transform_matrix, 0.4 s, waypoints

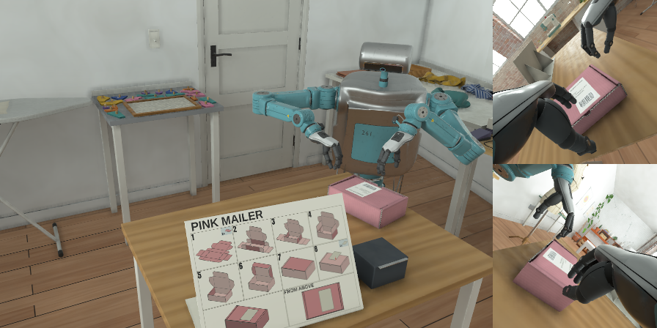R 569 -162 125, 23 29 -93, 62 70 37, 16, tips 15 31 125, 21 63 125, 4 63 125. L 560 35 136, -1 1 -100, -79 61 1, 79, tips 15 0 125, 21 -94 125, 4 -94 125. Base. Camera 2124 -117 801, -89 -22 -41, -24 97 1
right matrix: -0.752 0.618 0.229 0.569 0.659 0.696 0.286 -0.162 0.018 0.366 -0.931 0.125; gripper: 0.016; thumb: 0.015 0.031 0.125; index: 0.021 0.063 0.125; middle: 0.004 0.063 0.125
left matrix: -0.608 -0.794 -0.009 0.560 -0.794 0.608 0.009 0.035 -0.001 0.013 -1.000 0.136; gripper: 0.079; thumb: 0.015 0.000 0.125; index: 0.021 -0.094 0.125; middle: 0.004 -0.094 0.125
base: 0.000 0.000 0.000

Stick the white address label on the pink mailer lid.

right matrix: -0.598 0.789 0.144 0.507 0.800 0.574 0.177 -0.177 0.057 0.221 -0.974 0.157; gripper: 0.070; thumb: 0.015 0.002 0.124; index: 0.021 0.092 0.125; middle: 0.004 0.091 0.125
left matrix: -0.608 -0.783 0.133 0.566 -0.794 0.600 -0.099 0.103 -0.002 -0.166 -0.986 0.177; gripper: 0.096; thumb: 0.015 0.012 0.123; index: 0.021 -0.106 0.124; middle: 0.004 -0.107 0.125
